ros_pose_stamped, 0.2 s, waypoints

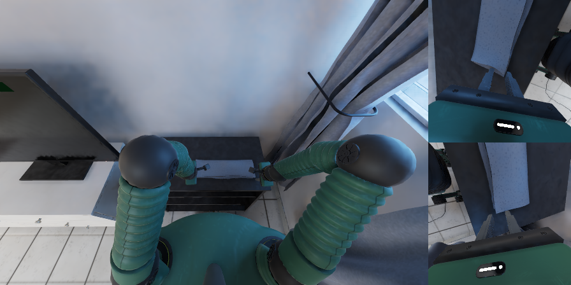R 421 -247 821, 33 2 -94, 94 5 33, 32. L 428 110 823, 33 2 -94, -94 -4 -33, 31. Base. Head 0 54. Camera 107 -3 1584, 58 0 -81, 0 -100 0
right_pose: {position: {x: 0.4211, y: -0.2474, z: 0.8208}, orientation: {x: 0.679, y: 0.714, z: 0.123, w: 0.116}}
right_gripper: {position: 0.0315}
left_pose: {position: {x: 0.4281, y: 0.1101, z: 0.8235}, orientation: {x: -0.713, y: 0.681, z: -0.115, w: 0.123}}
left_gripper: {position: 0.0314}
base: {forward: 0.0000, left: 0.0000, turn_left: 0.000}
head: {pan: -0.001, tilt: 0.950}

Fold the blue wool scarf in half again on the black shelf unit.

right_pose: {position: {x: 0.4180, y: -0.2431, z: 0.8406}, orientation: {x: 0.684, y: 0.719, z: 0.087, w: 0.084}}
right_gripper: {position: 0.0325}
left_pose: {position: {x: 0.4230, y: 0.1124, z: 0.8426}, orientation: {x: -0.715, y: 0.689, z: -0.084, w: 0.087}}
left_gripper: {position: 0.0323}
base: {forward: -0.0001, left: 0.0001, turn_left: 0.000}
head: {pan: 0.000, tilt: 0.950}
